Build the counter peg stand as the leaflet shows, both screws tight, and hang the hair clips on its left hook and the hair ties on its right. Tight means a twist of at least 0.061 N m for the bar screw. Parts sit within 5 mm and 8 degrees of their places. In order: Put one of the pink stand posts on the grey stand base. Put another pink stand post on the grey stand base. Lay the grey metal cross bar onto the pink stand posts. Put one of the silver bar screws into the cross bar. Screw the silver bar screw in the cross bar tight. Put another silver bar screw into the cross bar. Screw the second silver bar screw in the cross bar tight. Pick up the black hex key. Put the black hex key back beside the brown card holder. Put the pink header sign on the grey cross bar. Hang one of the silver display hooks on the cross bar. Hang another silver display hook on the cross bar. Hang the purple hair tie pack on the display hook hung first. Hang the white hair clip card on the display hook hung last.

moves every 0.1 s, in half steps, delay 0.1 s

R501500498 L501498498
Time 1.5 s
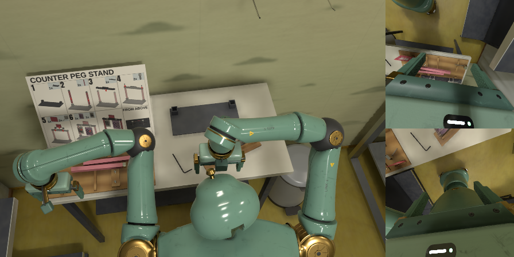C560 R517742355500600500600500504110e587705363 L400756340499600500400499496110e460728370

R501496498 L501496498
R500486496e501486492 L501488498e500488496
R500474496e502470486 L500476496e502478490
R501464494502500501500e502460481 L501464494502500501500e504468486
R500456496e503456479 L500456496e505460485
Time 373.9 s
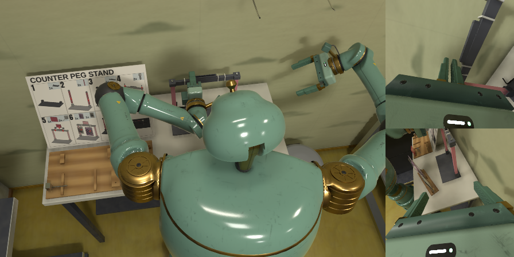C560 R592754447418557501502501600110e646721375 L499747449491505599502600495007e437719405

L494500473496496480500
L493500468495494475500
L494502467494494473500
L493502468493494470500
L491502474493494470500
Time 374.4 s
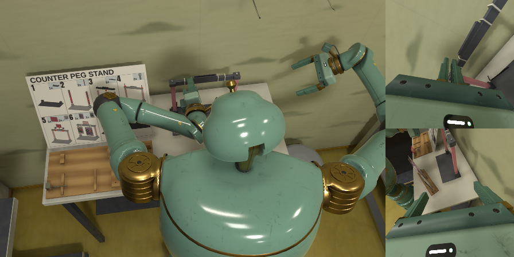C560 R592754447418557501502501600110e646721375 L498747442489513599524597490007e434728402

L493502481494494471500
L494506486494494471500
L493510487494494473500e492516485
L493514489494494473507
L493520489493494470500
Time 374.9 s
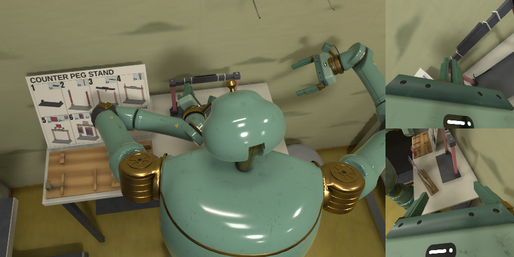C560 R592754447418557501502501600110e646721375 L496749438488522597549586486007e431735397

L493524489493494470513
L492526491494494471500
L494528492494494473507
L496528492492494472500
L496530492493494470507
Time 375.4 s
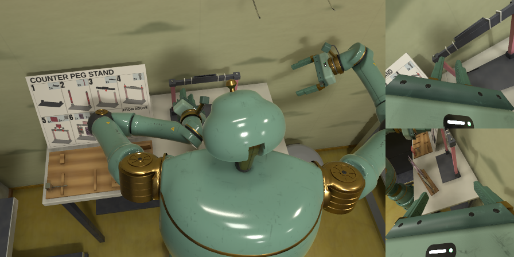C560 R592754447418557501502501600110e646721375 L494756435490532594571568484027e428739393

L497532495494494471500
L497532495492494472506e488498492
L499530496492496472500
L501528498494496471507
L499526502493494470500
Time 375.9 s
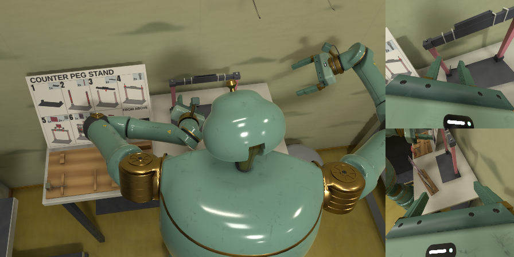C560 R592754447418557501502501600110e646721375 L493764434495540591588545485048e424739390

L500526506493494470507
L501526509492494472500
L501528511492494472500
L500528513494496471500
L500530513494496471500
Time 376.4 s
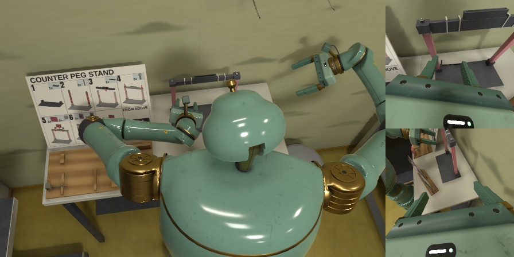C560 R592754447418557501502501600110e646721375 L493772437502547588598519488054e421739388

L500534515491494474500
L502538520492492479500
L505546523492490487500
L507554525491488495500
L508556528489488501500e536518518
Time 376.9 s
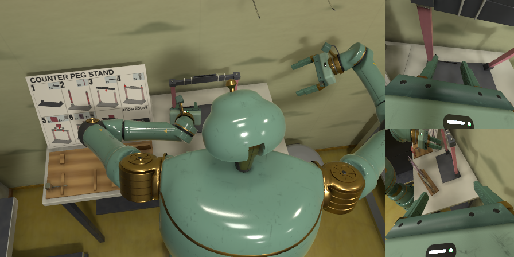C560 R592754447418557501502501600110e646721375 L494783442504553585600500495054e421741386

L509554532491488501500
L507550538492488500500
L504548541492488500500
L499538542492490500500
L499528537494490500500
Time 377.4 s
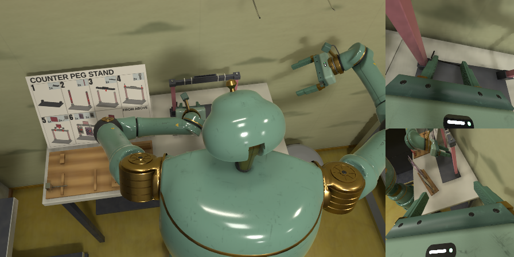C560 R592754447418557501502501600110e646721375 L496798453494559580600500507054e431746391

L499518531
L497510522498496499500
L498502512
L499500502
hold
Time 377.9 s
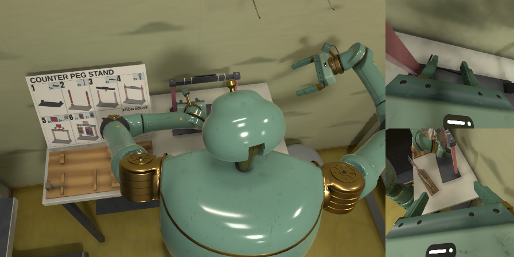C560 R592754447418557501502501600110e646721375 L495801459491561578599500512054e436746393

hold
hold
L499504502
L499508504
L499508502
L498508499
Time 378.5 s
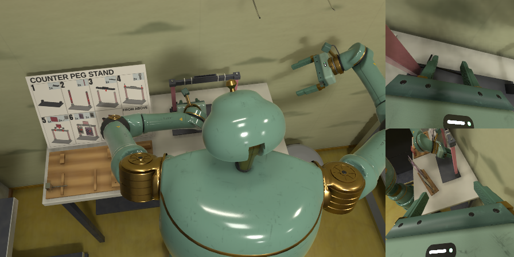C560 R592754447418557501502501600110e646721375 L495803460491561578599500512054e436747393

L498510499
L500508500
L503504499
L503502497
L502500494
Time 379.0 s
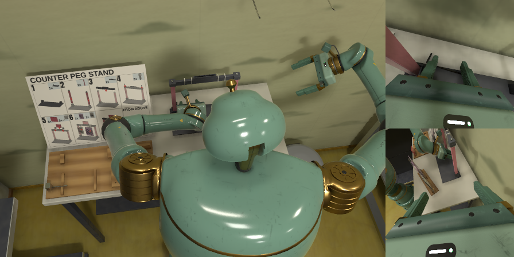C560 R592754447418557501502501600110e646721375 L495805460491561578599500512054e437747393

L503498490
L504498489
L506500489
L506500489
L504500489
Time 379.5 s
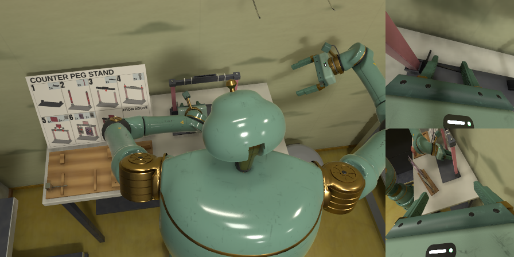C560 R592754447418557501502501600110e646721375 L496805457491561578599500512054e437748392

L502500488497502501500
L502500486
L502500486498502499500
L502500488498504499500
L502500488496504499500e492490504
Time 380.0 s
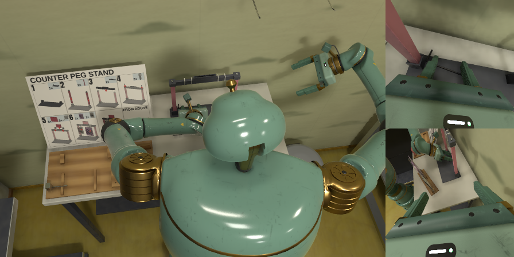C560 R592754447418557501502501600110e646721375 L497805454492563578599500510054e436749391

L502498488496504499500
L500498487496504501500
L502498488496504501500
L502500488496504499500
L502500486496504499500
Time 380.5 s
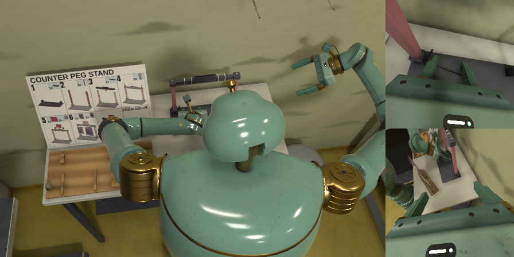C560 R592754447418557501502501600110e646721375 L497805451495565575600501506054e434747392

L502500486496506499500
L502500488496506501500
L502500488496506501500
L502500486496506499500
L502500486496506499500
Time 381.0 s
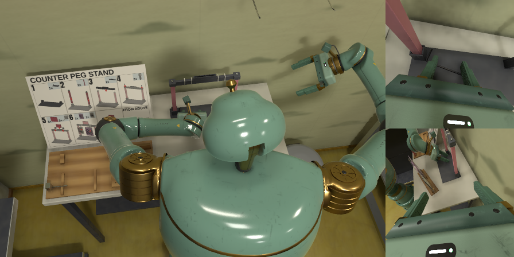C560 R592754447418557501502501600110e646721375 L498805448499568573600501501054e432746391

L502500488496506501500
L502500488496508501500
L502500488496508501500
L502500488496508501500
L502500486496508501500
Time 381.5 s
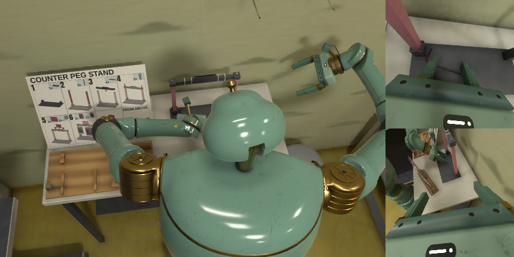C560 R592754447418557501502501600110e646721375 L498805444504571570600501494054e430745391

L502498486494508500500
L502498488494508500500
L502500488496508499500
L502500486496508499500
L502500486496508501500
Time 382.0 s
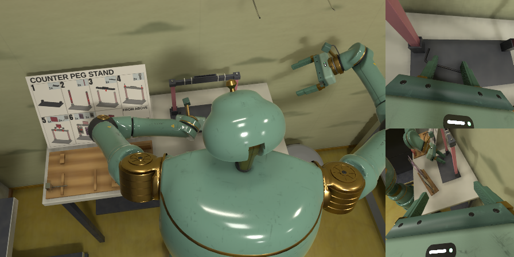C560 R592754447418557501502501600110e646721375 L499805441509574567599500486054e428743390

L502500488496508501500
L501500490496506501500
L500500492496504501500
hold
hold
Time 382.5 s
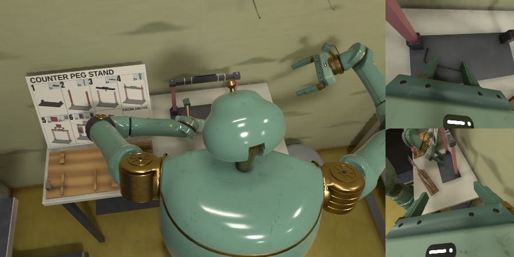C560 R592754447418557501502501600110e646721375 L499805438512577563598500481054e426741390

hold
L501498496
L500498492
L502500488
L502500488
L502500488
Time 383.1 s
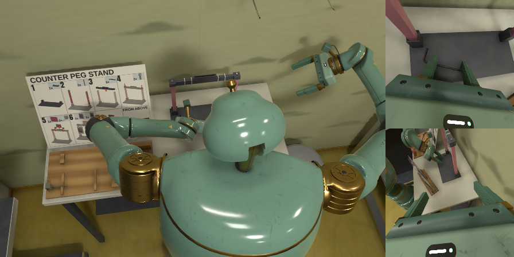C560 R592754447418557501502501600110e646721375 L500805437512577563598500481054e426741390

L500498487
L500500487
L502500488
L501500490
hold
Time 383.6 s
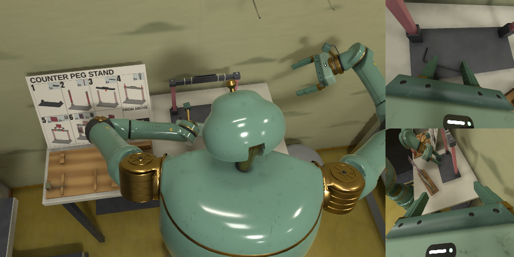C560 R592754447418557501502501600110e646721375 L500805434512577563598500481054e425742389

hold
hold
L499494504
L500488508
L500482508499496497500
L499480504495490496500
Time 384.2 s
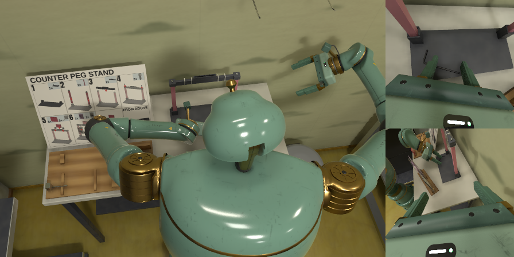C560 R592754447418557501502501600110e646721375 L500804435512577563598500481054e425742389

L499482497493484496500
L502484492491478495500
L504486489490476493500
L505486485488476492500
L505488485490474493500
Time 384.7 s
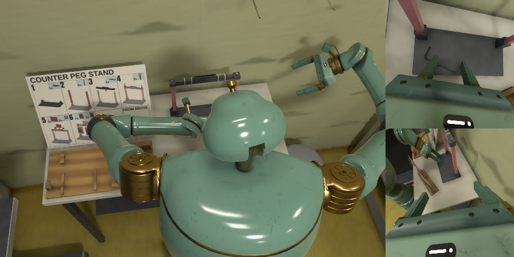C560 R592754447418557501502501600110e646721375 L500799433506581558600494499054e427742391

L507490485489474494496
L507492485489476494500
L504494487489476494496
L504496489490476493500
L502498492490474493496
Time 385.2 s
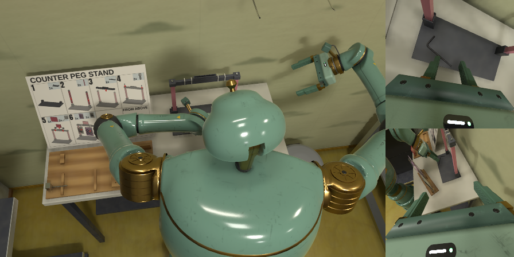C560 R592754447418557501502501600110e646721375 L502797429498587550597489523046e431744392

L502500494487474494500
L501502496487476494496
L501502498490476493500
L501502498490476493496
L501500498490476493500
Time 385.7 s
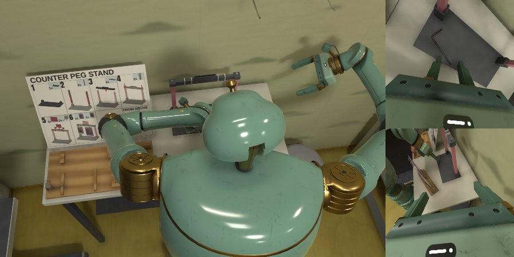C560 R592754447418557501502501600110e646721375 L502798428494592539587486546034e435745393

L499502497490476493496
L501502498489476494500
L500502500489474494496
L500504500490474493500
L500504500488476492496
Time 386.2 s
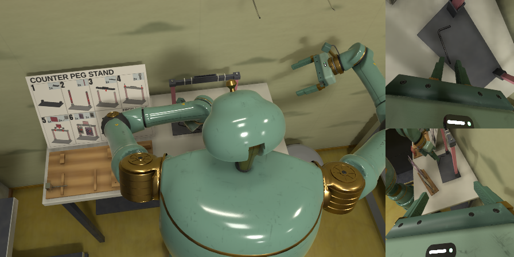C560 R592754447418557501502501600110e646721375 L502798428492596528573487567026e437744395

L502504501488476492500
L502504501490476493496
L500504500489476494500
L500504500490476493496
L502504501490476493500
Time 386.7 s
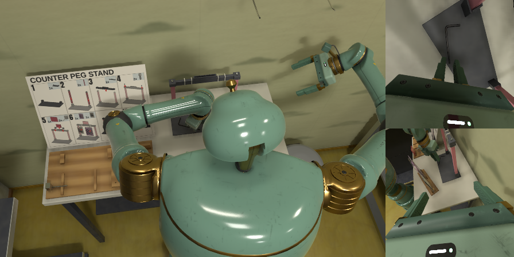C560 R592754447418557501502501600110e646721375 L502800428493598516555491583014e438744396

L502506501490476493500
L502506501490476493500
L502508501489476494500
L503508503489478494500
L503508503492480493500
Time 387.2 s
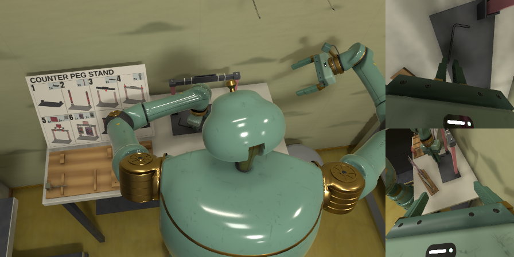C560 R592754447418557501502501600110e646721375 L503802429497600505534497594014e439744396

L502506501495486496500
L500504500497490497500
L500502500
hold
L500498500500500500500
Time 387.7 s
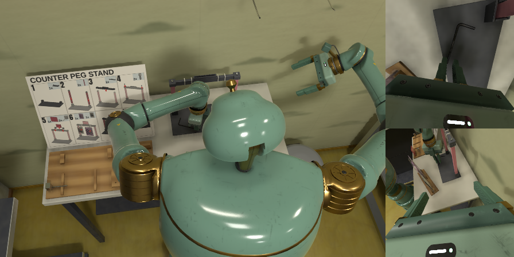C560 R592754447418557501502501600110e646721375 L503803429500600500524500597014e440745396

hold
L499498497500500500505
L499492489
L500482479
L501466471500504500497
L501452465500508500500
L490438465500514500500
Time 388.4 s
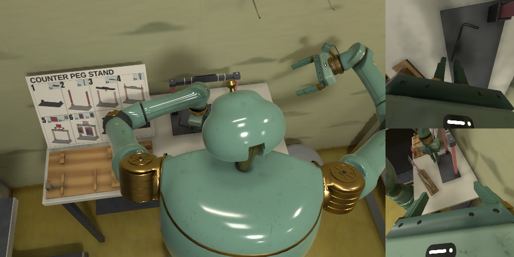C560 R592754447418557501502501600110e646721375 L503799425500600501526499597017e438743396

L480428471497520501500
L472424476497522501500
L464424480500524500500
L459426483500526500500
L457428484497526501500
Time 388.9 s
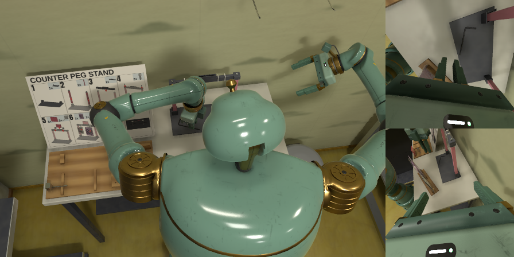C560 R592754447418557501502501600110e646721375 L498781418500600501542499591016e429732397

L457436489497530501500
L459446491497532501500
L461450492498534499500
L460452494500534500500
L458452493499534502500
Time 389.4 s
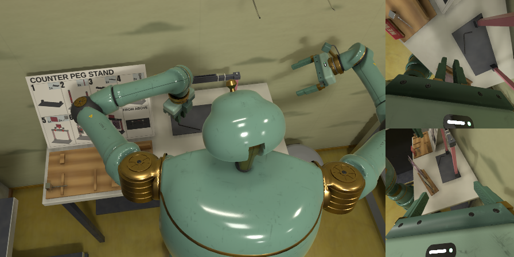C560 R592754447418557501502501600110e646721375 L487764416501600500566499575016e419721394

L458454493499534502500
L460458494500534500500
L458460493498534499500
L458462493498532499500e474488475
L458466495499532502500
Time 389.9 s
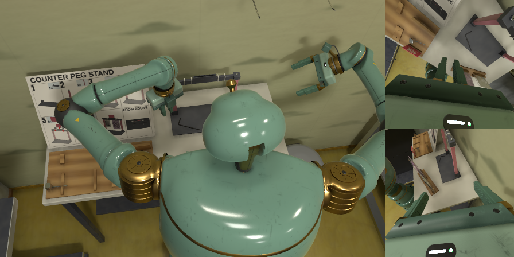C560 R592754447418557501502501600110e646721375 L475753414501600500586499551016e410714388

L458472495499534502500
L456474494500534500500
L458480495500530500500
L463486497500524500500
L473492498499518502500
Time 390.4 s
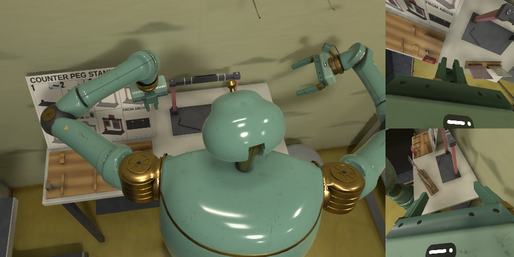C560 R592754447418557501502501600110e646721375 L464745413501600500598499522016e403712380

L482496498499514502500
hold
hold
hold
R497496495503496499500 L500498500
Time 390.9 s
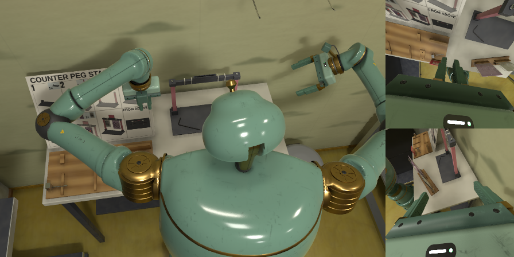C560 R592754447418557501502501600110e646721375 L460744413500600500599500512016e401712377

R492494491504490499493
R488492486509484499500
R485490481511478499490
R483488476513474498500
R479488474515470498493
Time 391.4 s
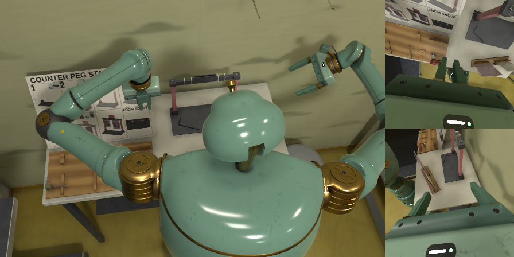C560 R589752444419558494488494599096e646720375 L460744413500600500599500512016e401712377

R477488474517468499500
R477488474516468497493
R476490476516468497500
R476490476515468498493
R474492477515470498500
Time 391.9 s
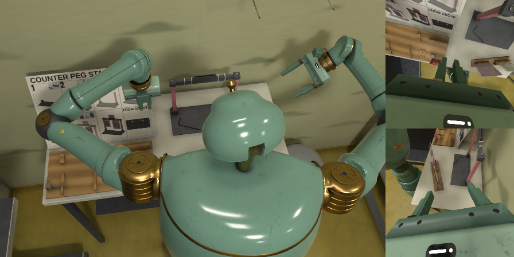C560 R583749437424562480459480589075e644717378 L460744413500600500599500512016e401712377

R475494480516470497494
R475494480516468497500
R475494480517468499493
R474496481517468499500
R472496481516468497493
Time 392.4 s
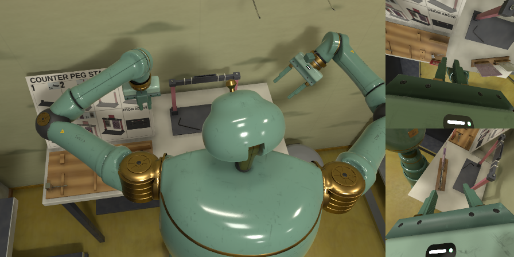C560 R576748432433568469435468569062e641715382 L460744413500600500599500512016e401712377

R471498485516470497500
R471500485515470498493
R473500487515470498500
R472500489518468497493
R472502489518468497500
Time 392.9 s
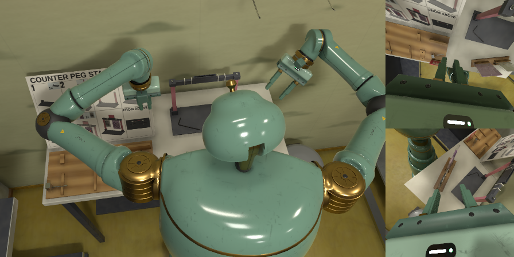C560 R568748428445574461418462542041e636712387 L460744413500600500599500512016e401712377

R472500489515470498493
R472502489515470498500
R471504491516470497493
R469506492518468497500
R469508490517468499493
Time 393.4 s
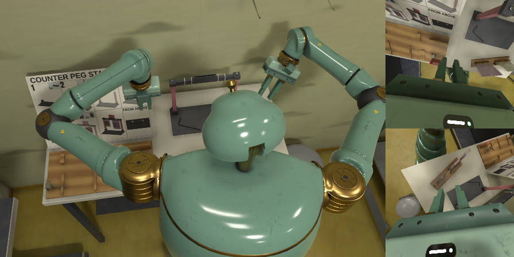C560 R560749426459582459409460510028e629709391 L460744413500600500599500512016e401712377

R469508490515470498500
R467506492516470497493
R466508494518468497500
R466510494517468499500
R466512494515470498500
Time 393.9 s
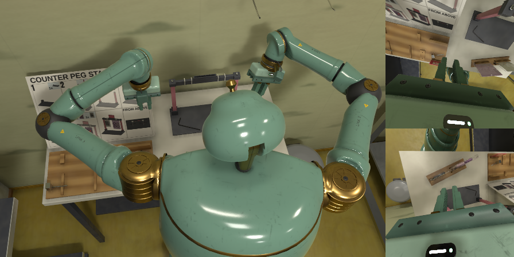C560 R551751424473588462410462477014e621706396 L460744413500600500599500512016e401712377

R464512495516470497500
R464512495518470497500
R464512495517470499500
R461514496517468499500
R461514498517468499500
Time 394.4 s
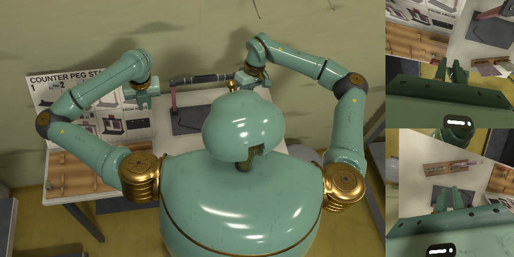C560 R541755423485594470421470447014e612704400 L460744413500600500599500512016e401712377

R459516498516470497500
R456516499516470497500
R456518499517470499500
R454518498517470499500
R448522500517470499500
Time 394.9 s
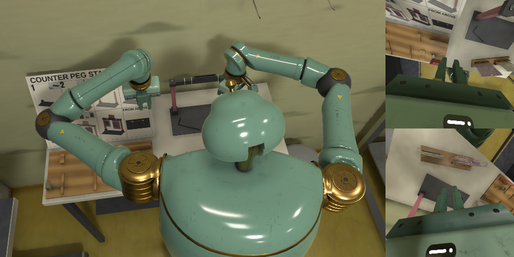C560 R530760423494598482440482422014e600702403 L460744413500600500599500512016e401712377

R439528502515472498500
R433540500513476498500
R429548501511480499500
R429556501511482499500
R432562502511482499500
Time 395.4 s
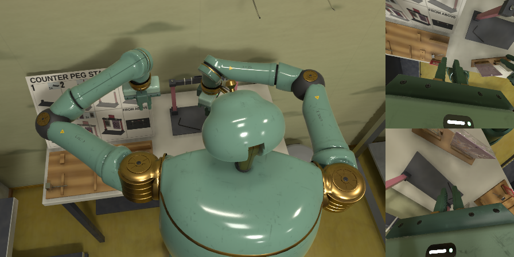C560 R512770423499600492460493409014e583705404 L460744413500600500599500512016e401712377

R444572503510482501500
R461578504510482501500
R480584504508488500500
R492586506
R498578512
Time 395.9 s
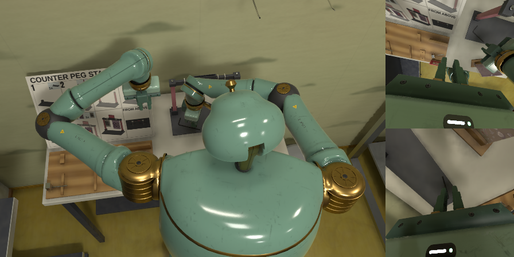C560 R501791424501600500473500404014e567716401 L460744413500600500599500512016e401712377

R500564519
R501544523
R501526523
R502510515
hold
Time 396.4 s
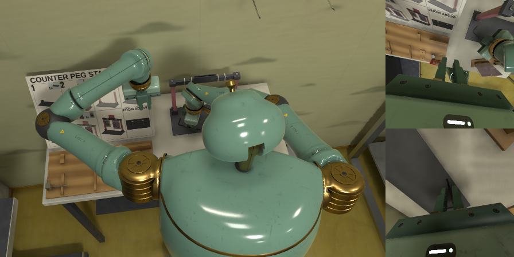C560 R501804429500600500473500404014e562726397 L460744413500600500599500512016e401712377

hold
hold
R500500500500502500500
R500504500500504500500
R500506500500504500500
R500508500
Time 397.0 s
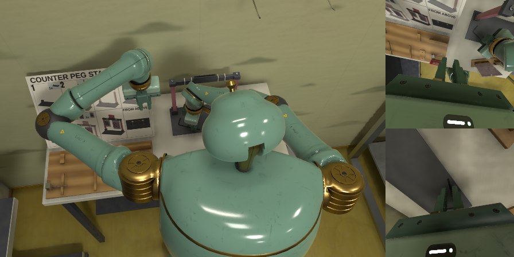C560 R501805430500600500471500404014e561726397 L460744413500600500599500512016e401712377

R500508500
R501506498
R501506498
hold
R501504498
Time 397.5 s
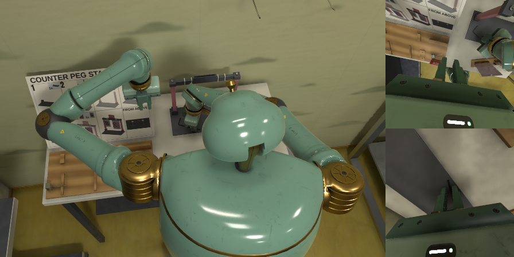C560 R501807430500600500471500404014e560728396 L460744413500600500599500512016e401712377

hold
R500502500
hold
R500502500
hold
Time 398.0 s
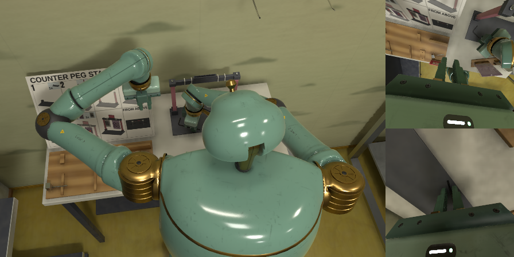C560 R501807430500600500471500404014e560728396 L460744413500600500599500512016e401712377

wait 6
R501500498500500500486
hold
hold
hold
hold
hold
R501488496
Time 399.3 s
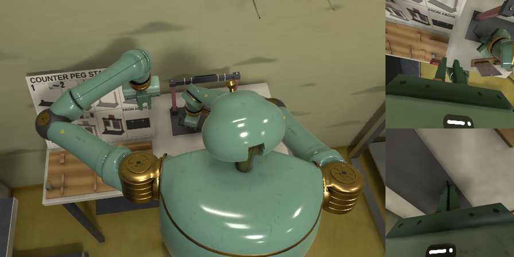C560 R501807430500600500471500404004e560728395 L460744413500600500599500512016e401712377

R501476490
R502462482
R503450471
R508442467497502503500
R511438466491506508500
